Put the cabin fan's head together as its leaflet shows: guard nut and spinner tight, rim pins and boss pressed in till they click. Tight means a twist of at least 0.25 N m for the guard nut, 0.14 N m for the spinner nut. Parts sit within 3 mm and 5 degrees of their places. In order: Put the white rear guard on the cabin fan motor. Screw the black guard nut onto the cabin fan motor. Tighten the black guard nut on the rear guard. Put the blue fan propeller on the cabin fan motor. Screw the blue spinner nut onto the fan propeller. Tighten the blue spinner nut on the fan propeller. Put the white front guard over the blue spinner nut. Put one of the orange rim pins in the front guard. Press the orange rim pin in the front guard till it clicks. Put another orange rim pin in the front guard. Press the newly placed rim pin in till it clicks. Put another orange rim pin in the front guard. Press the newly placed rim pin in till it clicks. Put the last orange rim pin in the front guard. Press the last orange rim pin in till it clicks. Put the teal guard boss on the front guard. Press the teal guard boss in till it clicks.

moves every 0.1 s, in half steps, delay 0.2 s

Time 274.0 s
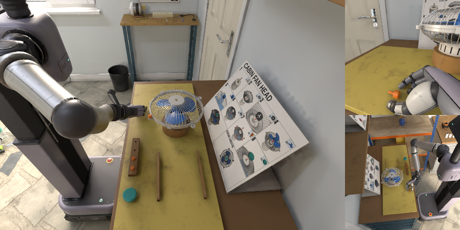C544 R465652420501564577600500499016t513519604i513559605m506536562r492534556e447579329

Rt499504500i500495500
Rt499504500
Rt499504500i500495500
Rt499505500i500495500
Rt499505500i500495500
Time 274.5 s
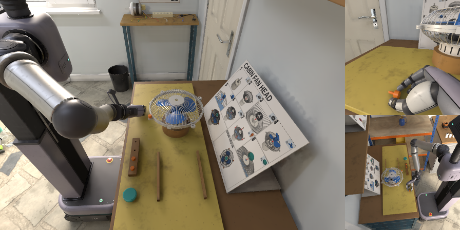C544 R465652420501564577600500499008t513524605i513553605m506536562r492534556e447579329

Rt499505500i501495500
Rt499503499i500496499
R501500503t500507497i502492497m500500499r500500498
R501492503t500512495i502489495m500500497
R501482503t500509497i501493497r500500497
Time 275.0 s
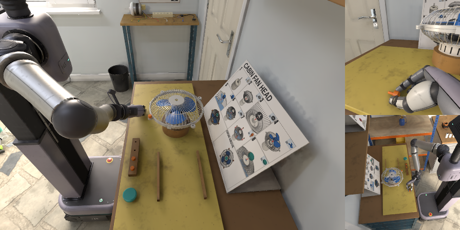C544 R465652420501564577600500499004t514527605i513550606m506536562r492534556e447579329

R499466502t500505499i500496499m500500497
R499454502m500500497r500500498
R503440502493500500500r500500498
R509430504486500500500i501495498
R514426505477500502500
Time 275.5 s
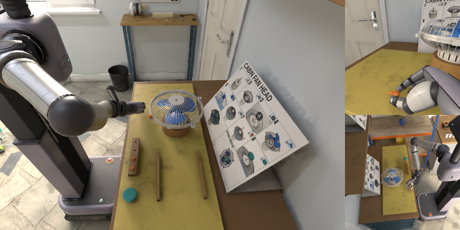C544 R466647420501564576600500499003t513527604i513550606m506536558r492534552e447576328

R517430504471500500500r500501499e515402524
R518434502467500502500e511396534
R519434503466500501500
R518434505467500502500
R518434505467500502500m500501499
